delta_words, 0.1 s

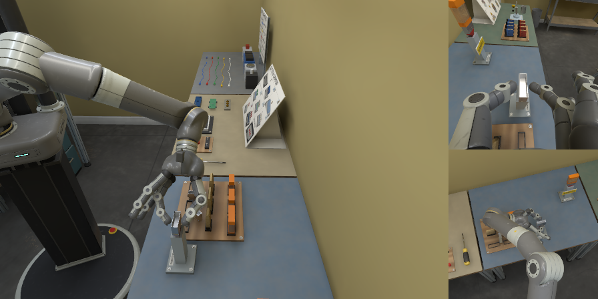R -124 538 447, -9 58 -81, -100 -5 8, 24, tips 0 -25 175, 30 102 173, 0 22 178, -30 103 173. Base. Camera 721, 0 59 81, 100 0 0

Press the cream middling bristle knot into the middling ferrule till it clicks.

R right 2 up 17 away 16 open 7t500496500i500519488m500504500r500517488 B500500500
